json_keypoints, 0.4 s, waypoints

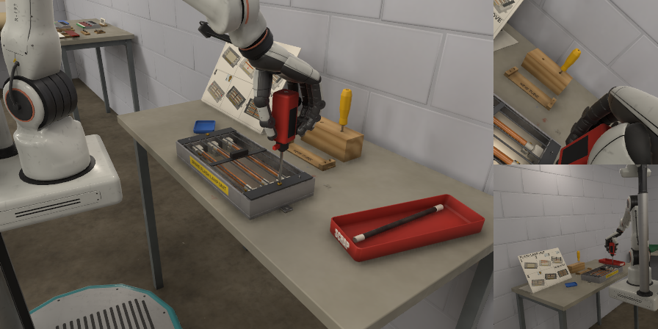R 509 -292 185, 2 -3 -100, 99 15 1, 36, tips 14 36 176, 30 90 177, 7 96 178, -18 88 173, -39 91 155. Base. Camera 78 -965 506, 41 79 -46, 89 -46 0
{"arm": {"points": [506.2, -288.2, 304.6, 480.9, -296.5, 184.3, 536.2, -287.9, 185.1], "thumb": [14.1, 35.8, 175.9], "index": [30.4, 90.1, 177.3], "middle": [7.1, 96.0, 177.7], "ring": [-17.6, 88.4, 172.8], "little": [-39.4, 90.7, 155.3]}, "base": [0.0, 0.0, 0.000]}

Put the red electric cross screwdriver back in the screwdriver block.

{"arm": {"points": [503.9, -289.9, 302.4, 487.8, -301.5, 182.3, 524.9, -284.9, 182.6], "thumb": [34.0, 72.9, 164.8], "index": [29.0, 74.6, 172.4], "middle": [6.5, 81.4, 172.8]}}
